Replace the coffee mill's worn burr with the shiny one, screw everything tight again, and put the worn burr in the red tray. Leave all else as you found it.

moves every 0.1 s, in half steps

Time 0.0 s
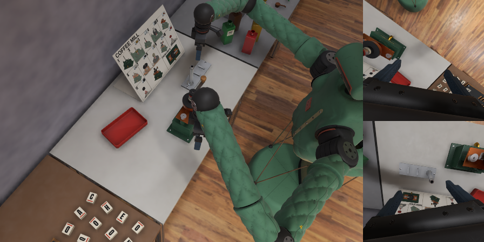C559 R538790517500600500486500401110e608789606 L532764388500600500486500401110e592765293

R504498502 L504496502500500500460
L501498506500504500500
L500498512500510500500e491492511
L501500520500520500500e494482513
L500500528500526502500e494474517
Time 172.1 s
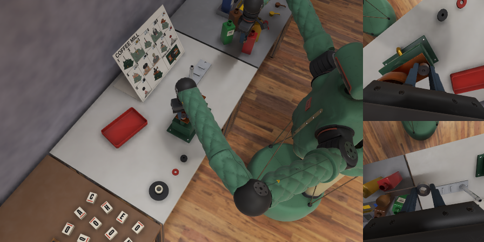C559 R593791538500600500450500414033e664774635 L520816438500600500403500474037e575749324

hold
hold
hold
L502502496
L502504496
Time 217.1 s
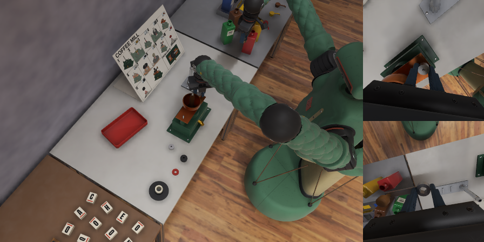C559 R593791538500600500450500414033e664774635 L538816469500600500598500518026e590705367

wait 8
L498500500500500502514
L498500500500500502510
hold
hold
hold
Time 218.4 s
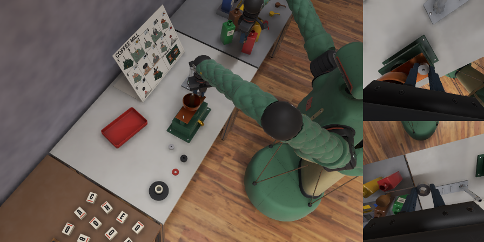C559 R593791538500600500450500414033e664773635 L538816469500600500597500526026e590704368

hold
hold
hold
hold
hold
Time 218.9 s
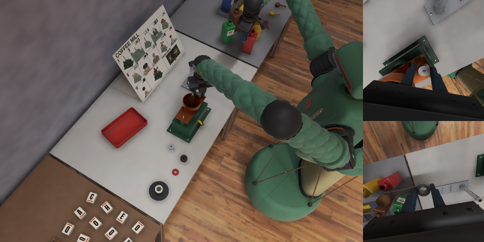C559 R593791538500600500450500414033e664773635 L538817469499600500597501526036e590704368

hold
L504498499
L504498499500508500500
L504498499500526500500e480520499
L502498498500546500500
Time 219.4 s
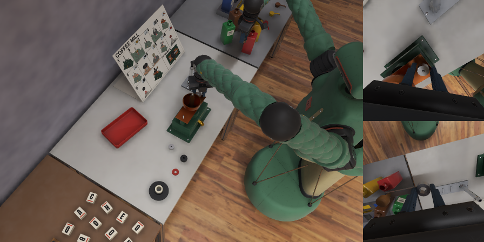C559 R593791538500600500450500414033e664773635 L538817469499600499599501513036e590705367

L502496498500562500500e464540481
L500496498502574500500
L501498496500582500500e459550477
L501498496500586500500
L502498498500588500500e462550481
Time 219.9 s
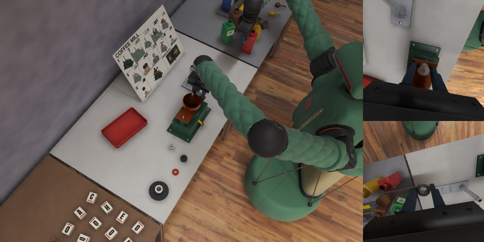C559 R593791538500600500450500414033e664773635 L538817469499600500582501443036e582715359

L502498498500586500500
L504498499500582500500e467546488
L502498496500572500500
L502498498500556500500
L502498498500540500500
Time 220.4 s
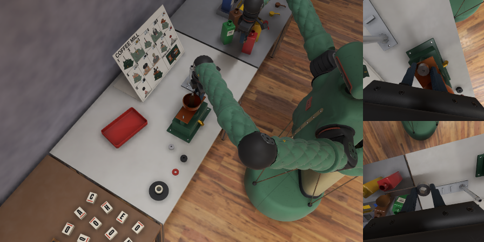C559 R593791538500600500450500414033e664773635 L538817469499600500530501405036e576725353

hold
L502496498500504500500
L502496498
hold
L502498496500500500464
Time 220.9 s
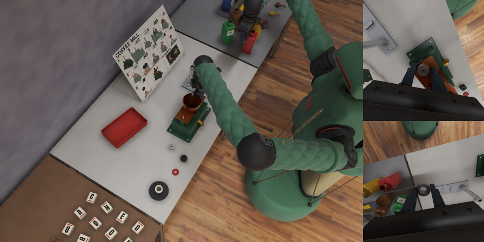C559 R593791538500600500450500414033e664773635 L538817469499600500526500403036e575726352

hold
hold
hold
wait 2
L500498498500492500500e496500514
L500498498500474500500
